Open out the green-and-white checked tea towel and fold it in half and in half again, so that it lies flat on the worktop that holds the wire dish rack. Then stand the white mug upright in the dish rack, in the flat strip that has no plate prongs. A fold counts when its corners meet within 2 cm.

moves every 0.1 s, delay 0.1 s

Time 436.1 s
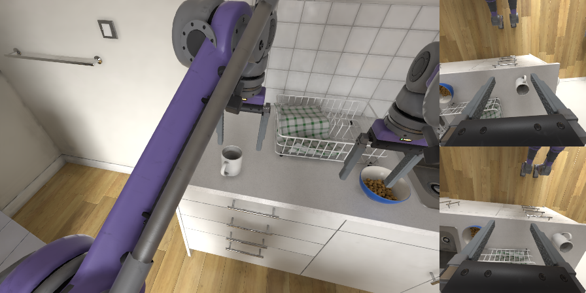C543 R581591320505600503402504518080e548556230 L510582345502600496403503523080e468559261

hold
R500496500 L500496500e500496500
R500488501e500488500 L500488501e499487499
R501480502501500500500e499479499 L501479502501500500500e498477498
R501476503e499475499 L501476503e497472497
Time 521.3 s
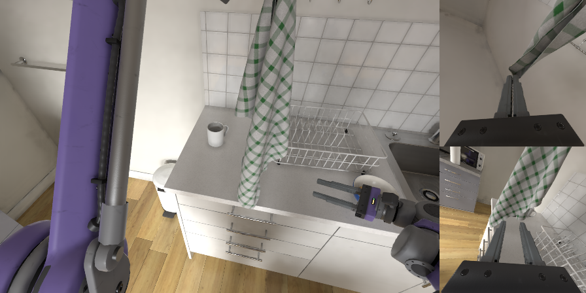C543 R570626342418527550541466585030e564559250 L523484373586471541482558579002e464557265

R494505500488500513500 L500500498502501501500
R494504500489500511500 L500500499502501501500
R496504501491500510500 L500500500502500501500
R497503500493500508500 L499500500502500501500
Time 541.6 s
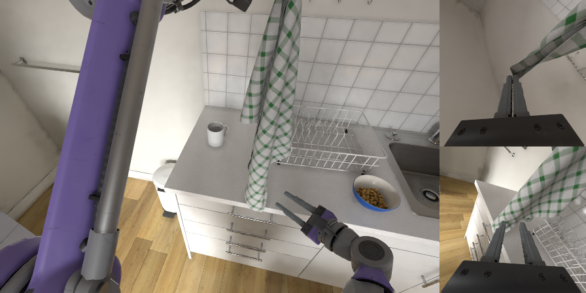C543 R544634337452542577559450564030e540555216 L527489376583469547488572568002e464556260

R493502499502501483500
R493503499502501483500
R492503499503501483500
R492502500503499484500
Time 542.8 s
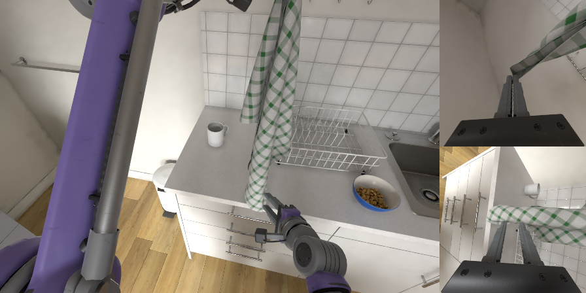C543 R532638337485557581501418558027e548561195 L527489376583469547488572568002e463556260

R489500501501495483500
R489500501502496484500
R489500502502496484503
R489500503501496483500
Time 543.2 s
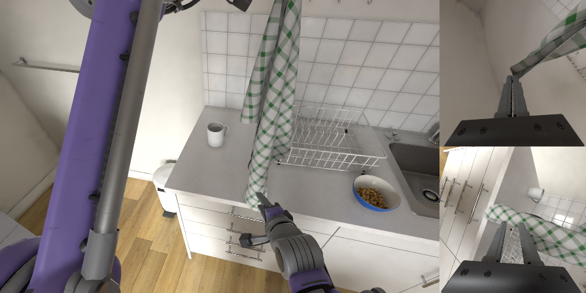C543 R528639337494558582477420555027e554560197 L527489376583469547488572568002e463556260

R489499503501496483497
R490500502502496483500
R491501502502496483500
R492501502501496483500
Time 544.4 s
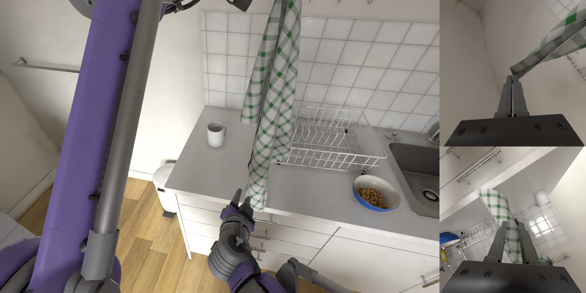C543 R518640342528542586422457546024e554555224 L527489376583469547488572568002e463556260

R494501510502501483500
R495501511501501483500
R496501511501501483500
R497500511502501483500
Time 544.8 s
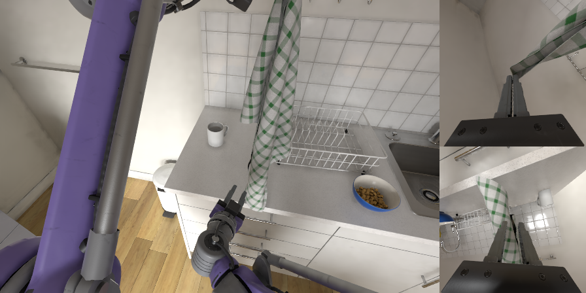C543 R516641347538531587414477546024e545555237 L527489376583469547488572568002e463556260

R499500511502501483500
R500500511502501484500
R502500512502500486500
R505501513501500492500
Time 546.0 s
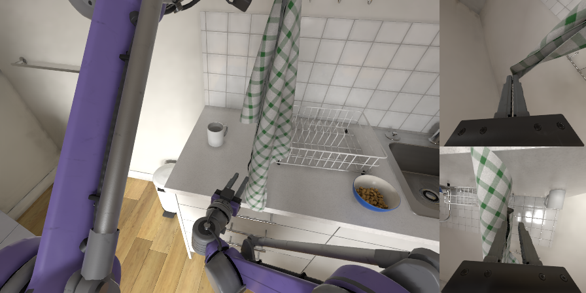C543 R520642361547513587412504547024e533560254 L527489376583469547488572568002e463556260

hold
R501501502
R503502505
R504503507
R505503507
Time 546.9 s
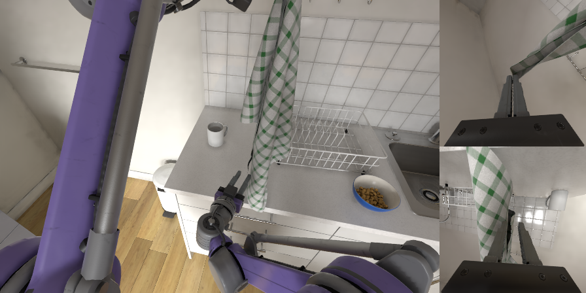C543 R522644365547513587412504546024e532561257 L527489376583469547488572568002e463556260

hold
hold
hold
hold
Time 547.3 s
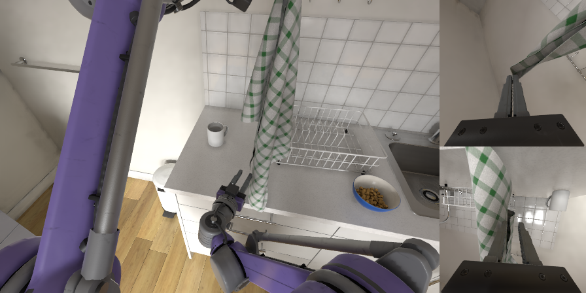C543 R523644366547513587412504546024e532561258 L527489376583469547488572568002e463556260

hold
hold
hold
hold
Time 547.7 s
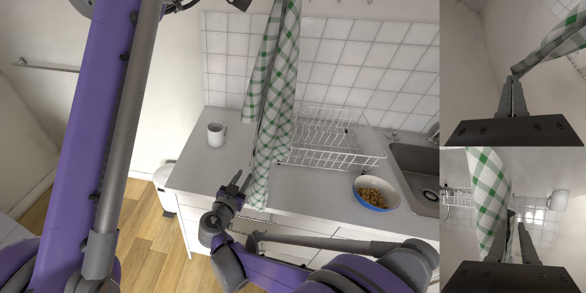C543 R523644366547513587412504546024e533561258 L527489376583469547488572568002e463556260

hold
hold
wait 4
R501501503
R503501506
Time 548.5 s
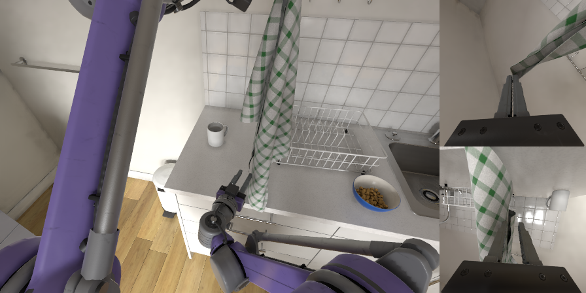C543 R523644366547513587412504546024e533561258 L527489376583469547488572568002e463556260

R503501508
R503502509
R503502510
R502502511
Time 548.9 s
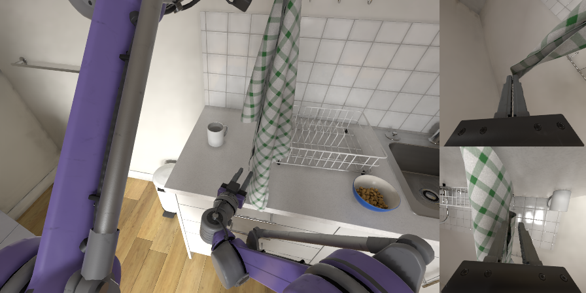C543 R524644368547513588412504546024e532562259 L527489376583469547488572568002e463556260

R500502510
R500501509
R500501508
R500501506
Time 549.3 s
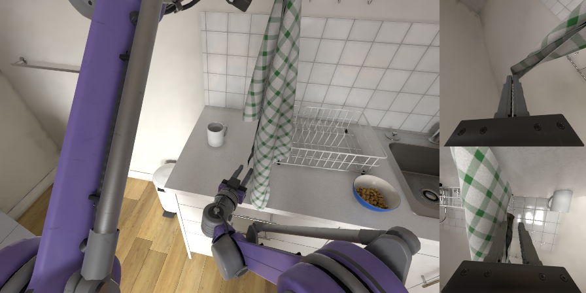C543 R525645373547513587412504546024e532564262 L527489376583469547488572568002e463556260

hold
hold
hold
hold
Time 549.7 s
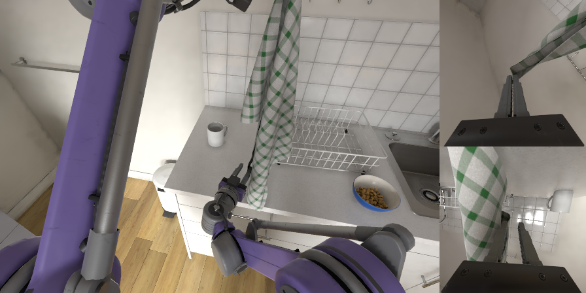C543 R525646375547513587412504546024e531564263 L527489376583469547488572568002e463556260

hold
hold
hold
hold
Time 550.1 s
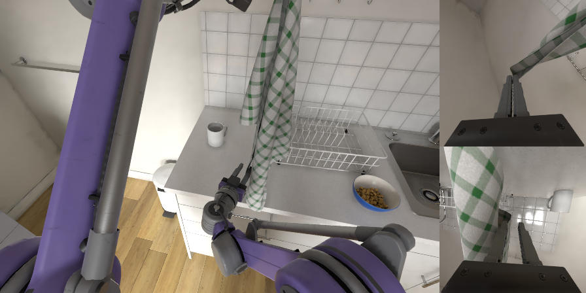C543 R525646375547513587412504546024e531564263 L527489376583469547488572568002e463556260

hold
hold
hold
hold
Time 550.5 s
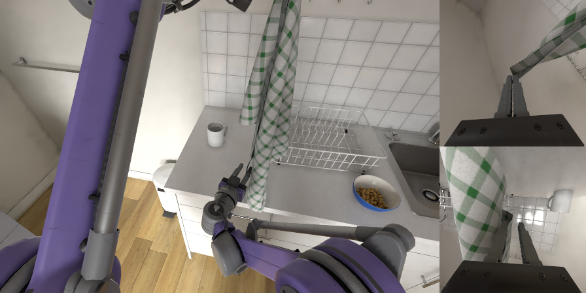C543 R525646375547513587412504546024e531564263 L527489376583469547488572568002e463556260

hold
hold
hold
hold
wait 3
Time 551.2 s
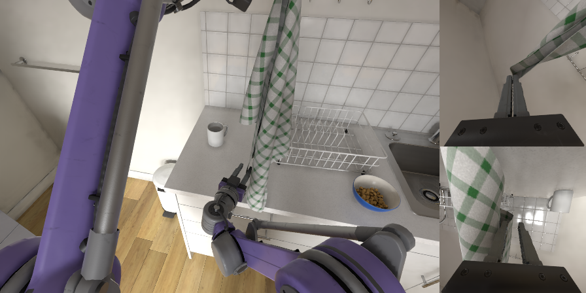C543 R525646375547513587412504546024e531564263 L527489376583469547488572568002e463556260

hold
hold
hold
hold
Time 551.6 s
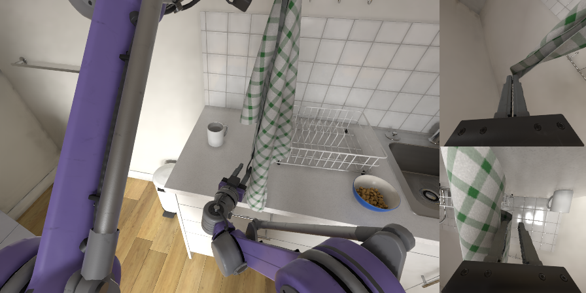C543 R525646375547513587412504546024e531564263 L527489376583469547488572568002e463556260

hold
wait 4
R501499497500500500486
R502498495500500500476
R502498495
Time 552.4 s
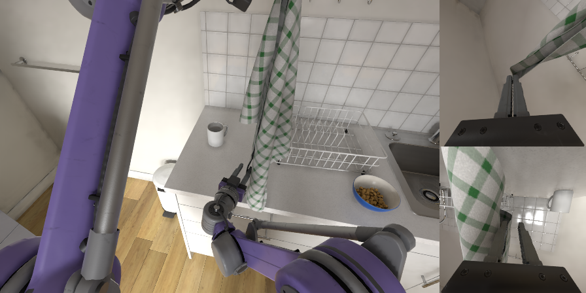C543 R525645374547513587412504546024e532564263 L527489376583469547488572568002e463556260

R501498497
hold
hold
hold
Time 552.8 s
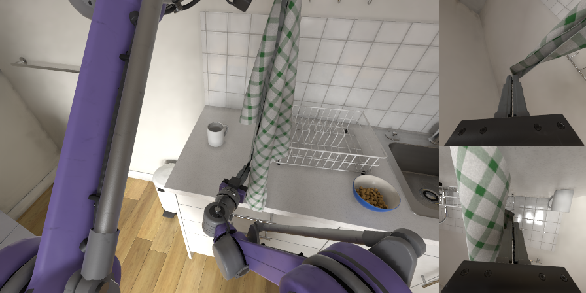C543 R525645373547513587412504546002e532563261 L527489376583469547488572568002e463556260

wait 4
R498499494499500500500
R495497487497499500500
R492496481496497499500 L499501499
R490495476495496499500 L498502498
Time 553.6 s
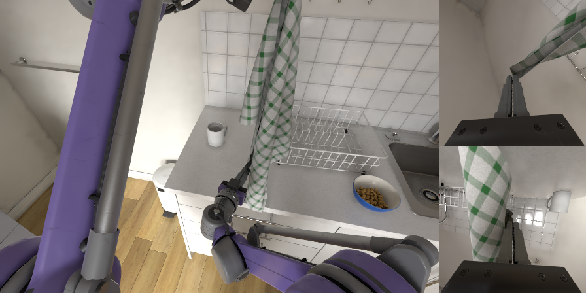C543 R524644369546516588411505545002e533562259 L527489376583469546488572568002e464556260

R489494473494496499500 L498503499
R490493473493496499500 L497503499
R492493475493496499500 L496504499
R493493478493496499500 L496505499
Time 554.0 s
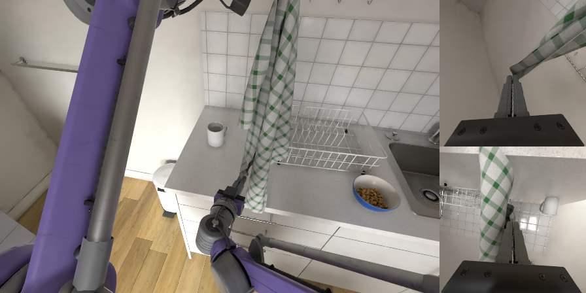C543 R520641358541523588409511539002e538558248 L526490376583469546488572568002e463556258

R495493481493496499500 L496505500
R495494484493496498500 L495505500
R497494489493495497500 L494506499499500501500
R500493493493494497500 L493507499497500503500
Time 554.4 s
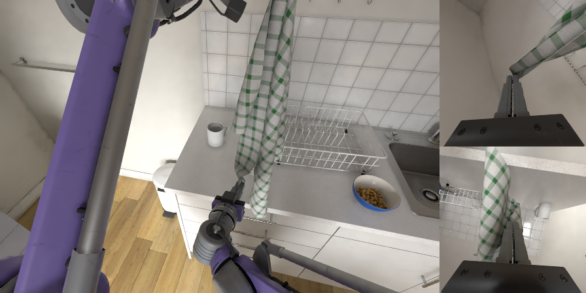C543 R518638350536532588407517532002e545555236 L524492376583469547488572568002e462555256

R506492494494494496500 L490508499496500504500
R512492493494494495500 L487510500495500504500
R516492492494493494500 L485511499495500505500
R518492492494493494500 L484512499495500505500
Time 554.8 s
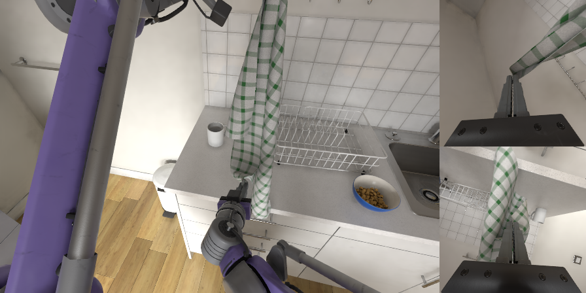C543 R522634347530538587406526521002e552555226 L519496375585477548484575564002e462555254

R522493492494494494500 L482513499495501505500
R526493491494494495500 L481514499495501505500
R528492491494494495500 L479514500495500505500
R529492491494494494500 L479514500495500505500
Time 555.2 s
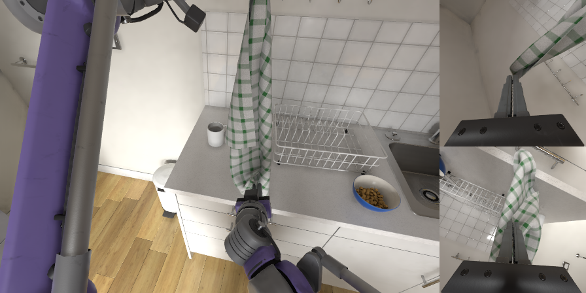C543 R532631343525544586407535509002e558557212 L511502374586487549479578558002e462555253

R529492491494494494500 L478515501495500505500
R528491492494494494500 L478515502495500505500
R527490493494494494500 L480515502494501505500
R526491493494494494500 L481514502494501505500
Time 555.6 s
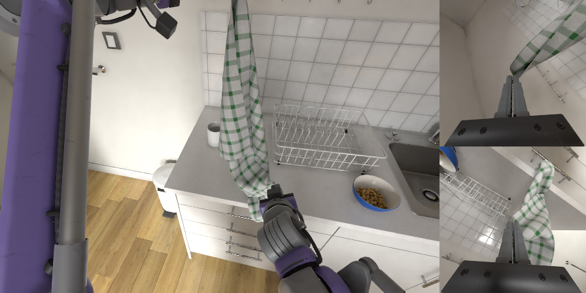C543 R545627340521550584410543497002e558560198 L501508374587497549473581552002e461555253

R524490494496493494500 L483513503495500504500
R521489495497493494500 L484512503495498502500
R520488497499493494500 L485511504494497500500
R519487499500492494500 L485510504494497499500
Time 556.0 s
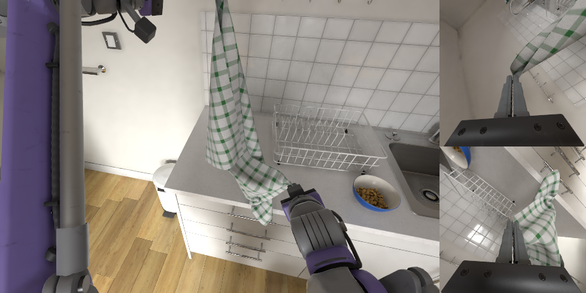C543 R555622338517554583414550485002e552563189 L494513375587505550470584545002e461555254

R519486500500492494500 L485511505494497498500
R519486500500492494500 L485511505494497498500
R520486501501492493500 L485511504493497498500
R520485502501492493500 L486511504493497498500
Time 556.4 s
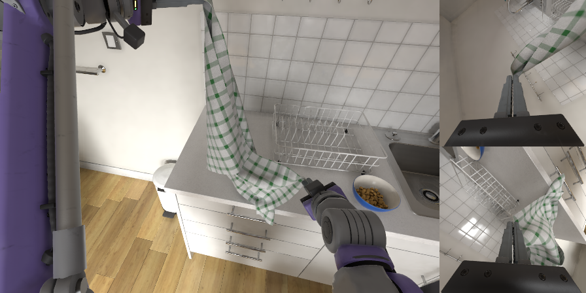C543 R564615338511552585421557476002e543565186 L487518377585507553470588536002e461555253

R521485503500493494500 L486511504494497498500
R521485504500493494500 L486511504494497499500
R520484505501492494500 L486511505494497499500
R520483506501492493500 L487511505494497498500
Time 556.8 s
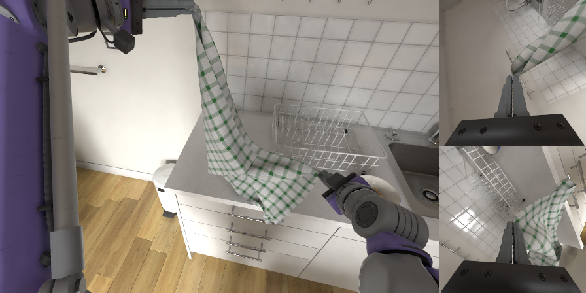C543 R573609340507550586430563468002e536564190 L481523378582510556471592526002e461555252

R520483506501492493500 L487511504494497498500
R519483505501492494500 L486511504493497498500
R518484506501492494500 L487511505493497498500
R517484507500492494500 L488512505494497498500
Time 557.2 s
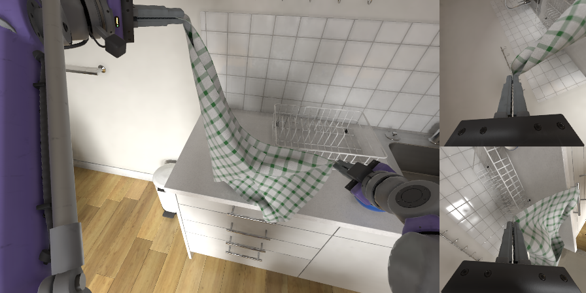C543 R580602342501549587438569462002e531561197 L476528379581512558473595518002e461555252

R518483507500492494500 L487513505494497498500
R518482507501492494500 L487513504494497498500
R516483507501493494500 L488513504494497498500
R514483507500493494500 L488512504494497498500
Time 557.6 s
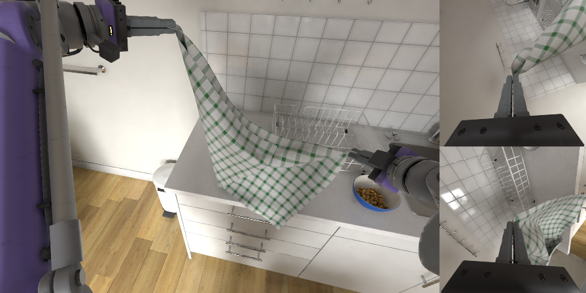C543 R588594346495548587450574456002e531559206 L471533381579514560476597508002e461555252

R513483507500493493500 L488512505493497498500
R514483508501495493500 L488513505492498498500
R514483508501497493500 L489514506492498498500
R514482508501499492500 L489514507492498498500
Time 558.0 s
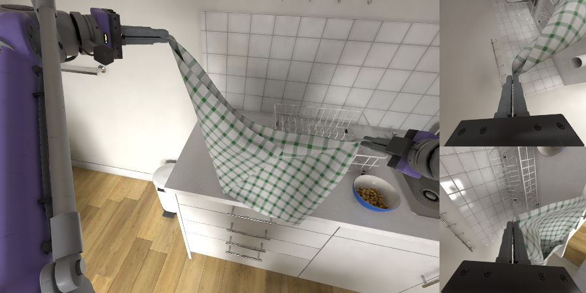C543 R595586350492549587463579452002e534557213 L465539383577519561479598496002e460555253

R513481508501501492500 L489515507491498499500
R512481509500501492500 L489515508491498498500
R513480510500500492500 L490515509491498498500
R513481511501500492500 L491515509491498498500
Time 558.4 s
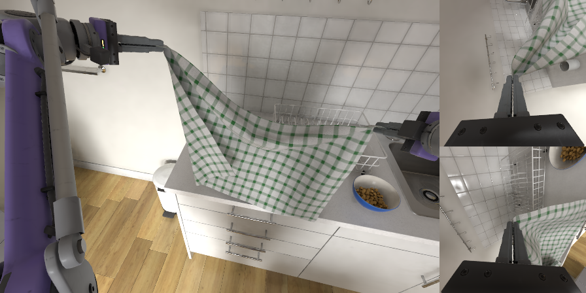C543 R601577353497549587472583452002e537556217 L460546386576524561483597483002e459555257

R513481511501500492500 L492516510491498498500
R512480511501500491500 L493516510491498498500
R511479511501501491500 L493516510491498498500
R510479511501500492500 L493516510491498498500
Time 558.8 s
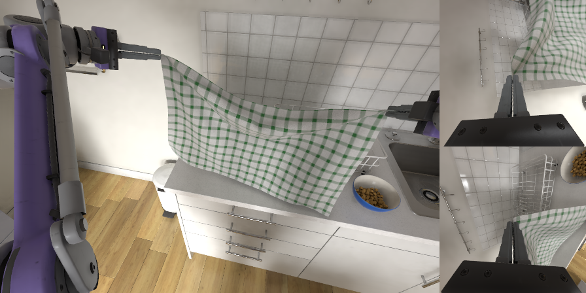C543 R605569358502548588482586453002e540555222 L457552389575529560486595471002e457556261

R510481511501500493500 L493515510492498499500
R509484510501500494500 L495513510493498499500
R506488507501500495500 L496510507495499499500
R503491505 L497507504497499499500
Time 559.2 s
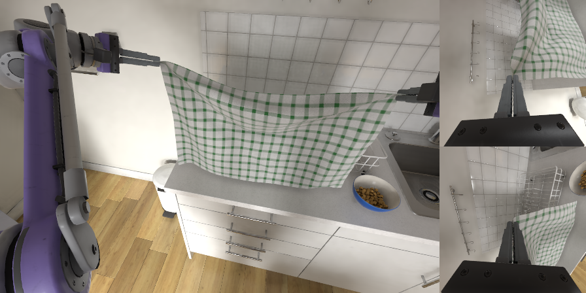C543 R609560363508547588492588454002e544555226 L454559393574535558490591459002e454557266

R501495502500500498500 L498503502
hold
R500500500 L500500500499500500500
hold
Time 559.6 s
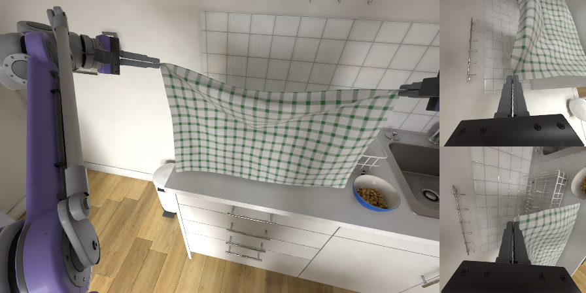C543 R610558364509546588494589454002e545555228 L454560394574535558490590458002e454558268

hold
hold
hold
hold
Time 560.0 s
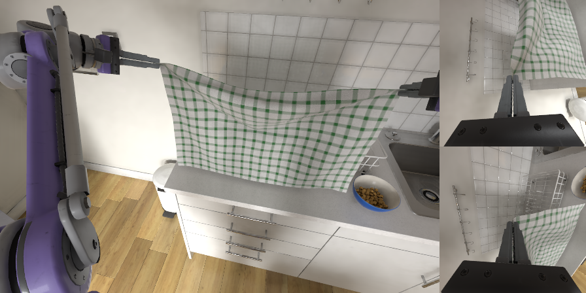C543 R610559364509546588494589454002e545555228 L454560394574535557490590457002e454558268

hold
hold
hold
hold
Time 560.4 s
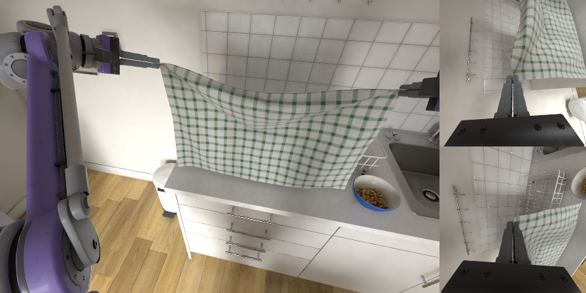C543 R610559364509546588494589454002e545555228 L454560394574535557490590457002e454558268

hold
hold
hold
hold
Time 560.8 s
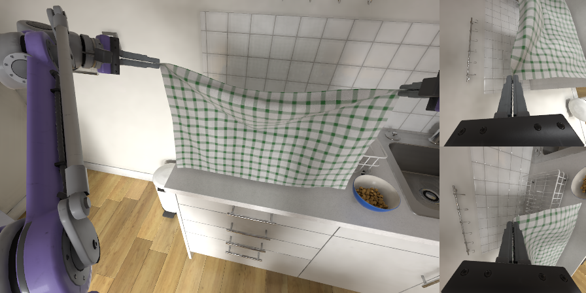C543 R610559364509546588494589454002e545555228 L454560394574535557490590457002e454558268

hold
hold
hold
hold
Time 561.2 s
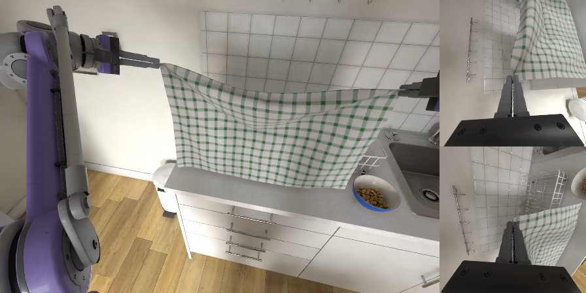C543 R610559364509546588494589454002e545555228 L454560394574535557490590457002e454558268

hold
hold
hold
hold
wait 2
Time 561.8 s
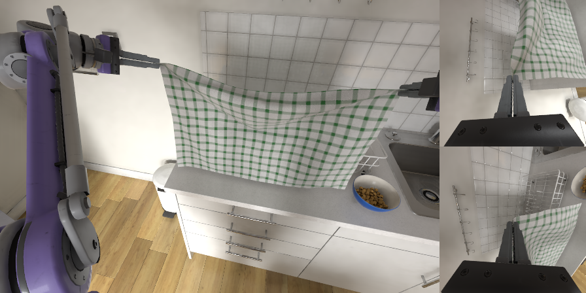C543 R610559364509546588494589454002e545555228 L454560394574535557490590457002e454558268

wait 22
R500500502 L500500502
R501500504 L500501504
R501500506 L501501506
R501501508501500500500 L501501508501499500500
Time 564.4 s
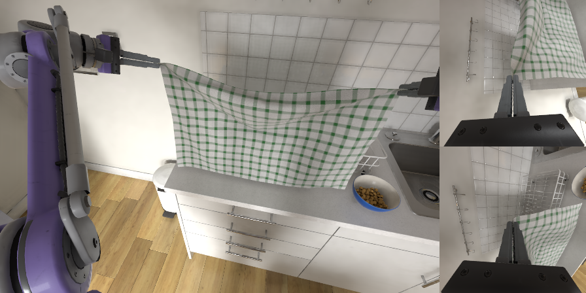C543 R610559364509546588494589454002e545555228 L454560395574535557490590457002e453558269

R502501509 L500501509
R503501509501501499500 L500502509
R502501510501501499500 L500502509
R501502510 L500502509501499500500
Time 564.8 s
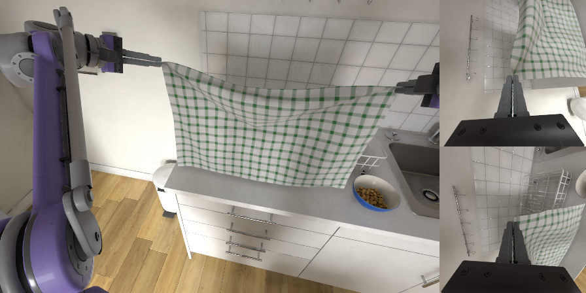C543 R611559368510545589493589455002e547555231 L454561398573535558491590458002e453559271

R502502509501500500500 L500502510
R502502509 L500502509
R502501509501500499500 L501502509500499500500
R502501510502500499500 L501502509
